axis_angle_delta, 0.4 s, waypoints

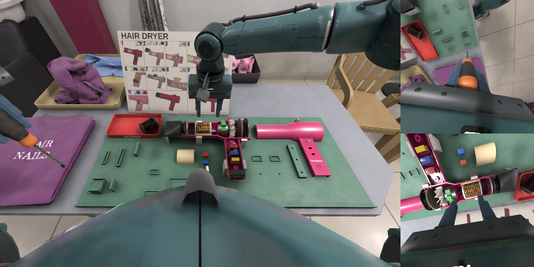R 482 -25 140, 1 0 -100, 1 100 0, 48. L 295 332 284, 1 0 -100, -86 50 -1, 29. Base. Head 0 52. Camera 105 1 509, 62 0 -78, 0 -100 0

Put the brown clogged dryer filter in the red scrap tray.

right position: -0.1 -10.2 -0.3; rotation: -0.06 1.00 0.02 0.5; gripper: 1.4
left position: 0.0 0.0 0.1; rotation: 0.95 -0.30 0.05 0.1; gripper: 0.0
